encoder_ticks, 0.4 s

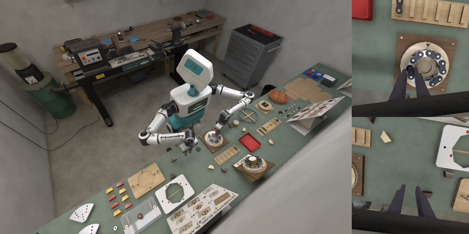R joints 103 61 -86 117 103 -101 56, 389 -267 1010, 0 0 -100, 1 -100 0, 30. L joints 93 35 -90 122 94 -90 103, 348 101 929, 0 0 -100, 26 -96 0, 20. Torso joints 345. Base. Camera 757 -598 2095, -52 32 -79, 54 84 -1
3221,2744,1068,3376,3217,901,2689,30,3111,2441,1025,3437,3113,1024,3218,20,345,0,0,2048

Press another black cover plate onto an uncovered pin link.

3220,2744,1068,3376,3217,902,2689,30,3108,2441,1023,3438,3109,1026,3218,0,345,0,0,2048
